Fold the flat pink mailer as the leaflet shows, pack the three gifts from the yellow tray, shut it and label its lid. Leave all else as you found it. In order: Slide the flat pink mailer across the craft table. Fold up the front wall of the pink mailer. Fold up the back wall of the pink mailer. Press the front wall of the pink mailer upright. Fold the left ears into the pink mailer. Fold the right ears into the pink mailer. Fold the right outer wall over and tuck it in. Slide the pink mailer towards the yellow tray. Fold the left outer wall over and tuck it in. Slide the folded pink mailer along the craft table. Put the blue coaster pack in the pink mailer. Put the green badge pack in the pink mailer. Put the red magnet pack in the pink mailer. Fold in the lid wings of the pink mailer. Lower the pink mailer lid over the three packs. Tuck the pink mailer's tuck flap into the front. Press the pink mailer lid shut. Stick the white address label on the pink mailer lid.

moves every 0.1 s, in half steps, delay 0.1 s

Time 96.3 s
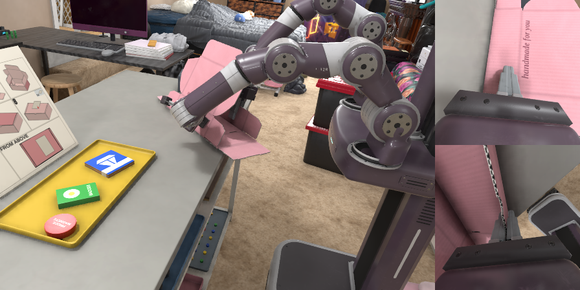C529 R523618517477596484580528553012e585512520 L494608492515543589554421529000e541542432

R518440509 L505504503496498498500
R523426511 L505500503496498498500
R523428517 L505500503495496496500
R524454542 L506500507495496496500
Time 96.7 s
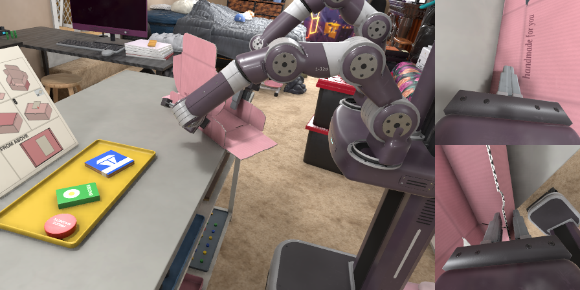C529 R527607518476596484580529553026e592505520 L495610493514545588551420533000e541542433

R526480570500500500496 L507500508494496495500
R532490582 L506500507494496495500
R534490583501500498494 L506500505494496495500
R533492580501500498500 L506500505492494494500
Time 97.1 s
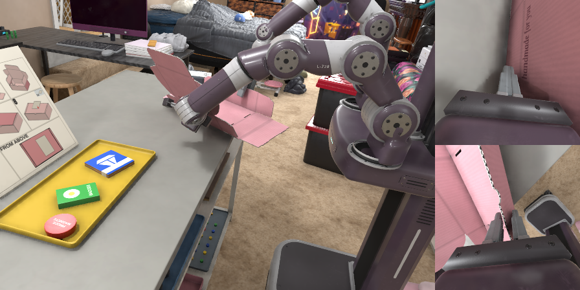C529 R532600531476596483579529553022e599502525 L495610494513548587546420537000e542540434

R531496579501502498493 L506500505492494494500
R522500579504508495500 L507502508490494493500
R512504577509516491495 L507502508488492492500
R510506576510520487500 L508504506486490491500
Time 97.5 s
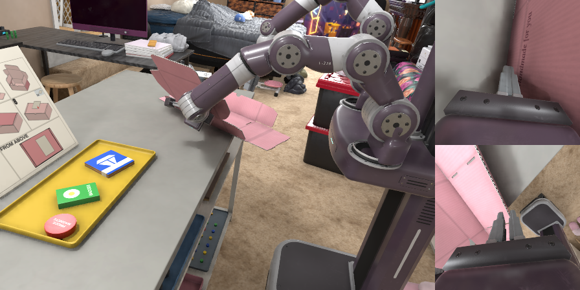C529 R538599549477596484581528552013e601502532 L497611496512553584541420544000e543538436

R511504574510522487494 L508504506485490490500
R513502575510522487500 L509506509485490490500
R511500570510520489500 L507508508485490490500
R508498544507512494500 L506508507486490491500
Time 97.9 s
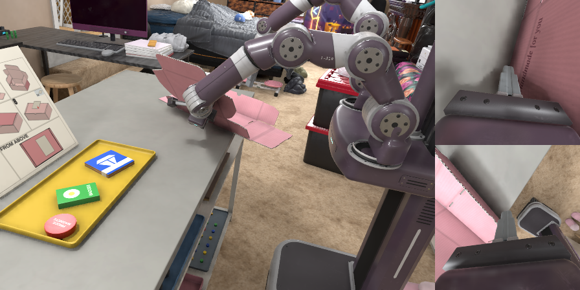C529 R540600565485599494590517540000e598505537 L498612497510561579531423556000e545534438

R504500515504506497500 L505508504490490493500
L506508501490490493500
L508510502492492494500
L507506503495496497500
